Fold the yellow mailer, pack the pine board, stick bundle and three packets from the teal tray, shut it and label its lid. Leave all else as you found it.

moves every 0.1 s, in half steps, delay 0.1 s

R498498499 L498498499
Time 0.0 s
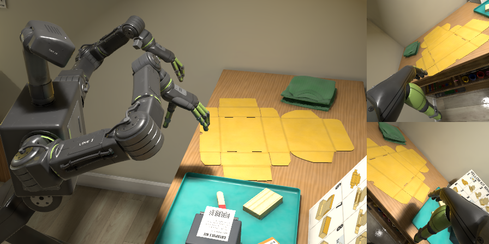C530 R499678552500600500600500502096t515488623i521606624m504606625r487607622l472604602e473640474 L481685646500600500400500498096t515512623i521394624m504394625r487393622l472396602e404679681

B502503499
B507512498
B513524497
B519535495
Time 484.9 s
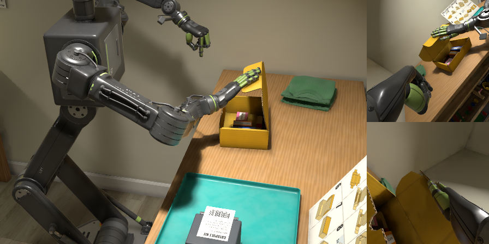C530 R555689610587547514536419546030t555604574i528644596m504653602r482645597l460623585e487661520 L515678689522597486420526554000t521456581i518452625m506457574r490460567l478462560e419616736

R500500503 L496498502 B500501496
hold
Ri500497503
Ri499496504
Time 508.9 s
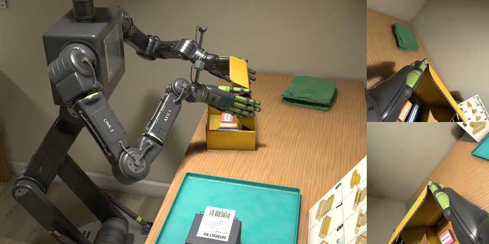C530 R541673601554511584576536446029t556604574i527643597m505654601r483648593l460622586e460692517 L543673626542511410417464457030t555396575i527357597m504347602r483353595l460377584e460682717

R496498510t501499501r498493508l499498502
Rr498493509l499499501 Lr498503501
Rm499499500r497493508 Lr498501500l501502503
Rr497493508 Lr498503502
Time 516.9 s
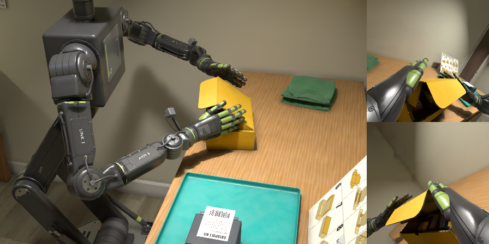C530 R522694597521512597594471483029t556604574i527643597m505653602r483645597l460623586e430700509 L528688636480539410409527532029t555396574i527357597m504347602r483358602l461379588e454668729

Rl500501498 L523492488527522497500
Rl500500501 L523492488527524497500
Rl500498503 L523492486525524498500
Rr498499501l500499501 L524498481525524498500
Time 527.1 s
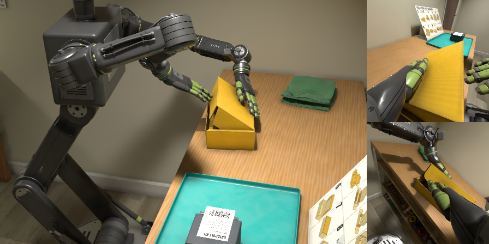C530 R495697621496599513599501516030t556604574i527643597m504654601r482645598l460623585e495609549 L541708627449578463440498580030t556396574i527356597m504347602r483357600l461379588e490668705

R501510498e508530494
R500512497500500500500e508528494
R503512497500500497500m499499501e507530495 Li500502502r500497496
R500516497500500497500m499500500e507532495 Lr500497495
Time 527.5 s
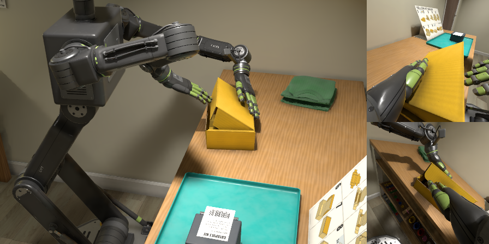C530 R495699621498599513599500516029t556604574i527643597m504652603r482645598l460623585e497615549 L541708627449578463440498580030t556396574i527356596m504347602r483357600l461379587e490668705

R500514497e505530497 Lr499497495
R500506497500502500500e503518497 Lr499497494
R500502497m500501500 Lr499497494
Li499502502r500497495
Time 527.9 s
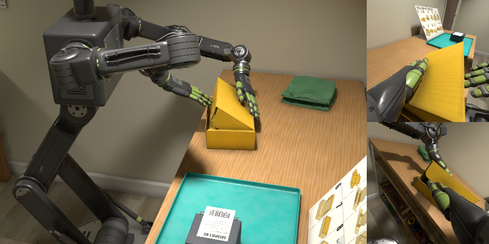C530 R495701621500599513599498515029t556604574i527643597m504652603r482645598l460623585e497620548 L541708627449578463440498580030t556396574i527356596m504347602r482356599l461379587e490668705

Lr500500499
Rm499501499
L498502499501502496500r500501501l499498497
L497506500501502490500r500498497
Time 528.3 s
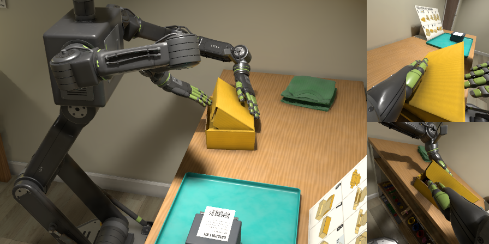C530 R495701621500599513599498515029t556604574i527643597m505652604r482645598l460623585e497619548 L542708627450578464441499581030t556396574i527357597m504347602r482358601l461378587e490668705

L496510499500500487500r500497496
L496512499499500486500
L496512499500500484500i499503503r500496495
Rm498501498 L497512497500500484500r500496495
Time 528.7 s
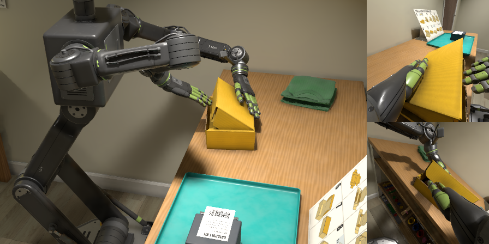C530 R495701621500599513599498515029t556604574i527643597m505652604r482645598l460623585e497619548 L542710627458582462441506580030t556396574i527356596m504347602r483358601l460379587e487669707

L497512497500500487500r500497494
L497510497500500487500t503501501i499504504r499497495
R500500497500500500500m499503496e502508494 L497510497500502487500i499503504
Re502518491 L497512497501502490500t501500501r500500501
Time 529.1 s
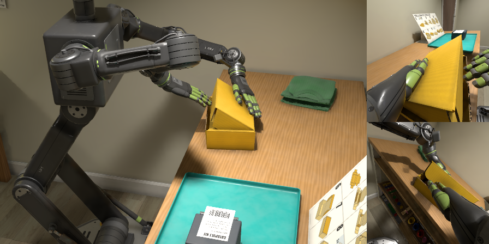C530 R495701621500599513599498515028t556604574i527643597m504650605r482645598l460623585e497620548 L543711627467586461442513580030t558397574i527357596m504347602r482354596l460379587e485670709

R500502497m499505494e502522491 L497512497501500490500t496499501
Re502522491 L496512499501500490500t496499501i500503504
R500502500 L497512500502500491500
R501504498m499506494 L496512499501500493500t497499500
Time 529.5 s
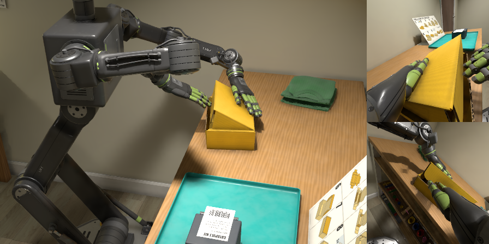C530 R495702621500599512599499516028t556604574i527643597m504651604r482645598l460623585e498624546 L544712627475589461443519580030t556396575i527357597m504347602r482355597l460379587e483671710

Li500502502
Rm499506494 Li500503503
Li500502502
L496508499
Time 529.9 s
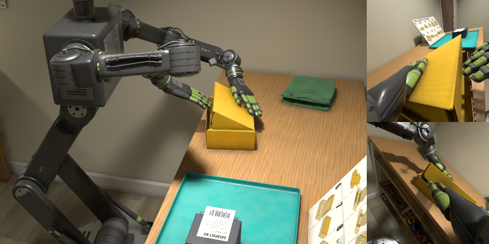C530 R495703621499599512599499516029t556604574i527643597m504652604r482645598l460623585e498625546 L544713626476589461443520580029t554395574i527357597m504347602r482355597l460379587e483671710

Rm500505493
Lt501500500
R500498500 L496510499501502496500
R499500502m499505492 L496512499501502493500
R497502500 L496512499501500490500t500500501
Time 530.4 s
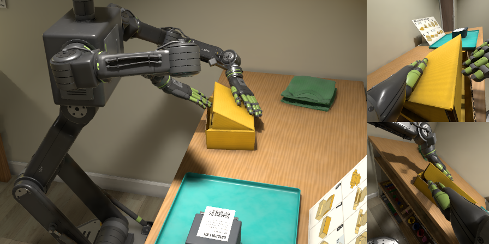C530 R495703621499599512599499515029t556604574i527643597m504652604r482645598l460623585e498625547 L544713626479589461444522580029t556396574i527357597m504347602r483355597l460378587e482671710

R496502499m500506491 L498514499501500490500t500501501
R496500499m500506491 L498514499501500490500t499500501
R496500499m500506490 L497512497499500489500t496499501
R496500499m499506490 L497512497501500490500t494498501
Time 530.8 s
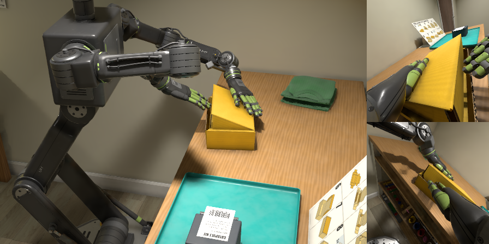C530 R494704621499599513599499515029t556604574i527643597m505652604r482645598l460623585e498626547 L544714626486591460446527580030t557397574i527357597m504347602r483355597l460378587e480672711

R496500499m499506489e500516500 L497510497501500493500t497499500
R497498500m499507488e501516496 L496508499500502494500t501500500i499502502
Rm499507487 Lt501500500
Rm499508487
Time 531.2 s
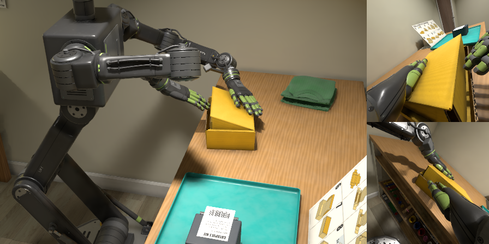C530 R493705621499599512599499516030t556604574i527643597m505654599r482645598l460623585e498628547 L545715626490591459447530580029t554396574i526357597m504347602r483355597l460378587e480673712

Rm499506491 Lt499500500
R500496500m499505493 Lt502501500
R490492499m499505494e501506498 Li500501501
R482486500m499505495e501514498 L494506498501500498500t504502500
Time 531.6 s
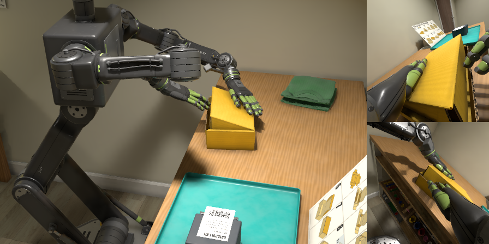C530 R492704621499599513599499516030t556604574i527643597m504655597r482645598l460623585e498629547 L545715626490591460447530580028t553395574i527357597m504347602r483355597l460378587e480673712

R481478497502500501500m499504496e499516492 Lt504502500
R485468495500500506500m500499504e498500487 Lt503501500l500498497
R491456492499500507500m501496508 Lt501501500
R497448492501500508500m501495508 Lt501501500
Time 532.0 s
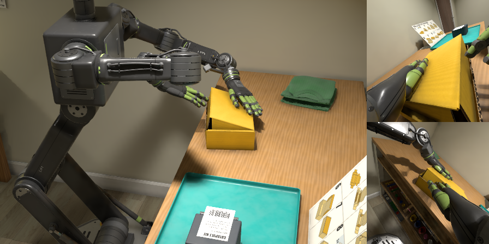C530 R490699621497599513599501515032t556604574i527643597m504658594r482645598l460623585e498629544 L545716626491591459447530580030t557397574i527357597m504347602r483355597l460378587e480674712

R515448489502500510500m500496506
R531460485501500511500m500498503 Lt505502500
R537480484 Lt500499501i499501502
R535498488
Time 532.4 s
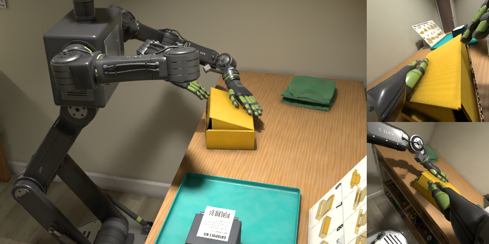C530 R495690618490599513599508515030t556604574i527643597m504654602r482645598l460623585e496624535 L545716626491591460447530580031t559398574i527357597m504347602r483355597l461378587e480673712

R526508491
R521512494m500500499e499504492 Lt499500500i500502502
R508518497e502506501 Lt499500500i500503503
R496520499m500500499 L498504499502500501500i500502502
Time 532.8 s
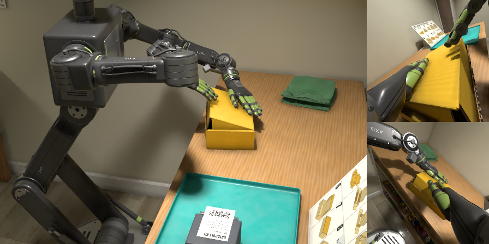C530 R500693617490599513599508515030t556604574i527643597m504653602r482645598l460623585e496625533 L545715626491591460447530580030t557397574i526357597m504347602r483355597l461378587e479673712

R487526500 Li500501501
R486530498m500500501 Lt497498500
R489530498m500499502
R491528498 L497500497t499499500
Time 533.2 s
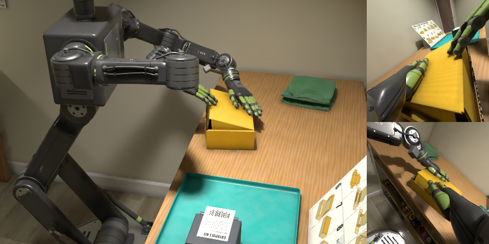C530 R498699617491599513599507515030t556604574i527643597m504655600r482646596l460623585e497630535 L545716627491591460447530580029t555396574i527356596m504347602r483355597l461378587e479673711

R494524498
R494524498m500498502 Lt501501500
R496520499 Lt499500500
R497516497e502506504 Lt501500500
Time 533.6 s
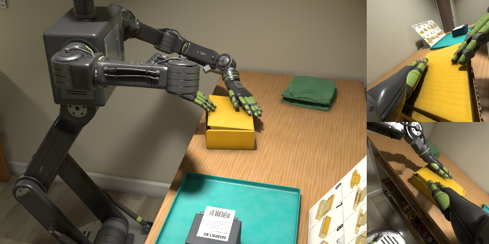C530 R497704617491599513599507515030t556604574i527643597m505655600r482646597l460623585e497634535 L545716626490591460447530580029t555396574i527356597m504347602r483355597l461378587e479673711

R497512497m499497503 Lt501500500
R498508499
Rm499497504
Lt501500500
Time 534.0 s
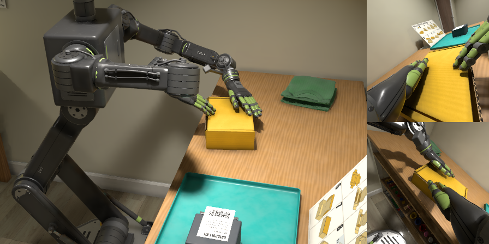C530 R497706617491599513599507515030t556604574i527643597m505654601r482645597l460623585e497634536 L545716626491591460447530580029t556396574i527357597m504347602r483355597l461378587e479674712

hold
hold
R497490497m499498502 L498488499500500497500t499500500
R498480496m499497503 L498478499500502494500
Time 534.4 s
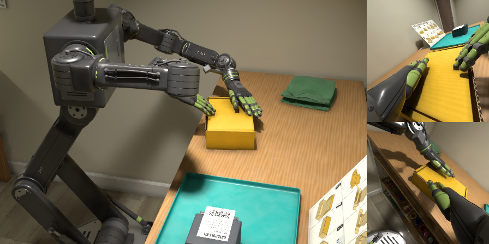C530 R497705617490599513599508515029t556604574i527643597m504653603r482645597l460623585e497634535 L545715626491591460448530580030t558397574i526357598m504347602r483355597l461378587e479673712

R498472496m499498501 L497474497501502493500i500500499
R498468496m500501499 L496474499501502490500i500499499
R498462493m501502498 L495474503499502486500t497499500
R496456489m501502498 L495476509497502485500t499500500
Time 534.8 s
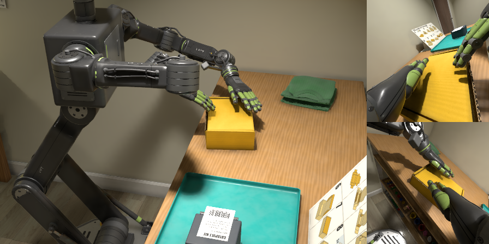C530 R497697616490599513599508515029t556604574i527643597m504653603r482645597l460623585e496630534 L545710627499591459452535580029t555396574i527357597m504347602r483355597l460378586e478671714

R494456482e493466481 L493480523499502483500t501500500
R496456478e491464477 L490482533499504483500t501500500
R497458473e488468471 L489482541497504482500
R496462470 L489488543499502483500
